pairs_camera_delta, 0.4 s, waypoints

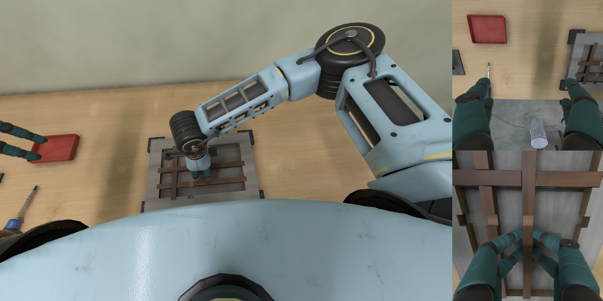R -77 53 548, 0 41 91, -12 -91 41, 10, tips 19 -12 131, 19 14 131, -19 13 130, -19 -13 130. L -438 -1 324, 0 41 91, 100 -9 4, 112, tips 19 66 131, 19 -66 131, -19 -66 131, -19 66 131. Base. Head -6 66. Camera 555, 0 -41 -91

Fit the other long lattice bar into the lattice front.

R: position x=-1 y=-1 z=+2 rotation rx=+0.4 ry=+0.0 rz=+0.0 grip=-1 thumb thumb_x=+0 thumb_y=-1 thumb_z=+0 index index_x=+0 index_y=+2 index_z=+0 middle middle_x=+0 middle_y=+1 middle_z=+0 ring ring_x=+0 ring_y=-1 ring_z=+0 | L: position x=+0 y=+0 z=+0 rotation rx=+0.0 ry=-0.1 rz=+0.0 | base forward=+0 left=+0 turn_left=+0.0 | head pan=+0.2 tilt=-0.1
